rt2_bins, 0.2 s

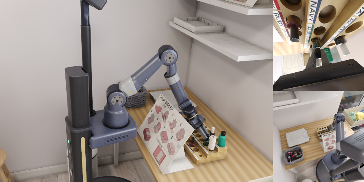R 512 -288 118, 28 -71 -64, 93 37 0, 18. Base. Camera -482 -1271 1034, 42 80 -44, 89 -45 4

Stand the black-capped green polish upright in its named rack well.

0 128 128 125 128 128 128 228 128 128 128
